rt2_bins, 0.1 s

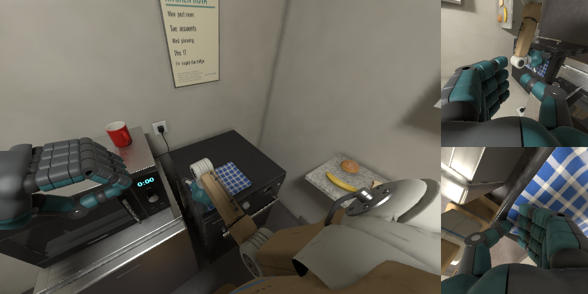R 472 -196 29, 1 -2 -100, 58 -81 2, 15, tips 0 -21 179, 43 20 182, 14 20 182, -14 20 182, -43 20 182. L 391 50 470, 8 -85 -51, -10 51 -86, 26, tips 0 27 180, 43 -24 183, 14 -24 183, -14 -24 183, -43 -24 183. Head -31 39. Camera 90 -43 735, 66 -41 -63, -52 -85 0

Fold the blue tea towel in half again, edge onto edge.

0 129 128 128 128 128 128 255 128 128 128 128 128 128 128 128 128 128 128 128 128 128 128 128 128 128 128 128 128 212 128 128 128 128 128 128 128 128 128 128 128 128 128 128 128 128 128
